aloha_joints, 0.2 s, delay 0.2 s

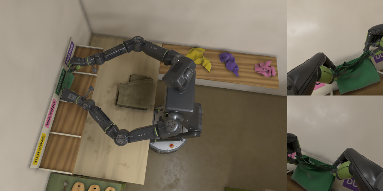R joints 84 27 -80 67 13 -22 85, 772 -88 1179, 67 40 -63, 69 -1 72, 0, tips 15 34 126, 17 50 125, 7 45 62, -10 43 56, -22 42 51. L joints 74 20 -63 64 15 -25 67, 773 50 1158, 65 -41 -64, -70 0 -72, 0, tips 13 -35 126, 18 -50 125, 6 -45 63, -10 -43 56, -22 -42 51. Torso joints 474. Base. Camera 187 514 2457, 4 -36 -93, -99 -13 1
[1.284, 0.344, -1.098, 1.123, 0.260, -0.432, 1.164, 0.00, 0.013, -0.035, 0.126, 0.018, -0.050, 0.125, 0.006, -0.045, 0.063, -0.010, -0.043, 0.056, -0.022, -0.042, 0.051, 1.469, 0.477, -1.403, 1.169, 0.235, -0.385, 1.487, 0.00, 0.015, 0.034, 0.126, 0.017, 0.050, 0.125, 0.007, 0.045, 0.062, -0.010, 0.043, 0.056, -0.022, 0.042, 0.051, 0.474, 0.000, 0.000, 0.000]

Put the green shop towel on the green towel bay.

[1.175, 0.378, -1.021, 1.267, 0.119, -0.480, 1.210, 0.00, 0.016, -0.055, 0.119, 0.020, -0.033, 0.118, 0.006, -0.045, 0.063, -0.010, -0.043, 0.055, -0.022, -0.042, 0.051, 1.341, 0.568, -1.299, 1.401, 0.085, -0.492, 1.532, 0.00, 0.017, 0.054, 0.119, 0.020, 0.033, 0.118, 0.007, 0.045, 0.063, -0.010, 0.043, 0.056, -0.021, 0.041, 0.051, 0.474, 0.000, 0.000, 0.000]
